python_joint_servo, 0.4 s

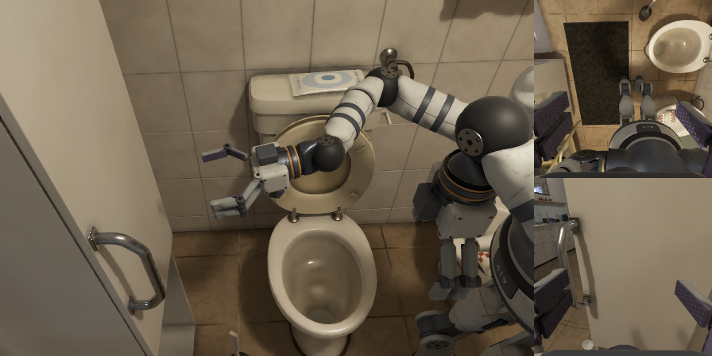R joints 123 38 87 99 -162 -51 82, 663 -113 1061, 98 19 -9, 19 -98 0, 120. L joints 170 22 77 78 -38 -111 60, 329 101 1137, 0 0 -100, 0 -100 0, 120. Torso joints 386. Camera 563 421 1669, -1 -66 -75, -100 4 -2
right.servo_j([2.143, 0.661, 1.521, 1.723, -2.820, -0.882, 1.431])
right.gripper.move(0.120)
left.servo_j([2.962, 0.380, 1.351, 1.359, -0.667, -1.935, 1.048])
left.gripper.move(0.120)
torso.move(0.386)

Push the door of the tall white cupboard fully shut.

finish()
